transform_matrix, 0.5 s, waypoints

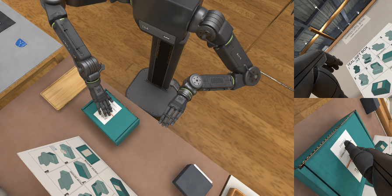R 511 -93 85, 22 -26 -94, 29 94 -19, 25, tips 47 87 62, 21 120 82, 2 129 85, -15 122 82, -34 103 72. L 469 232 200, 79 -4 -61, -60 10 -79, 81, tips 12 11 103, 18 -89 104, 3 -89 105, -10 -89 102, -23 -86 87. Base. Camera 709 240 861, -39 -16 -91, -50 87 6
right matrix: -0.932 0.291 0.218 0.511 0.231 0.937 -0.263 -0.093 -0.280 -0.194 -0.940 0.085; gripper: 0.025; thumb: 0.047 0.087 0.062; index: 0.021 0.120 0.082; middle: 0.002 0.129 0.085; ring: -0.015 0.122 0.082; little: -0.034 0.103 0.072
left matrix: -0.093 -0.602 0.793 0.469 -0.994 0.096 -0.043 0.232 -0.050 -0.793 -0.607 0.200; gripper: 0.081; thumb: 0.012 0.011 0.103; index: 0.018 -0.089 0.104; middle: 0.003 -0.089 0.105; ring: -0.010 -0.089 0.102; little: -0.023 -0.086 0.087
base: 0.000 0.000 0.000

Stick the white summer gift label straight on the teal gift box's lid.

right matrix: -0.933 0.288 0.214 0.477 0.227 0.936 -0.270 -0.085 -0.278 -0.203 -0.939 0.081; gripper: 0.026; thumb: 0.046 0.087 0.063; index: 0.023 0.122 0.079; middle: 0.004 0.128 0.086; little: -0.033 0.103 0.071
left matrix: -0.092 -0.602 0.793 0.469 -0.994 0.097 -0.042 0.232 -0.051 -0.793 -0.608 0.200; thumb: 0.013 0.010 0.103; index: 0.017 -0.089 0.104; ring: -0.010 -0.090 0.102; little: -0.024 -0.088 0.086
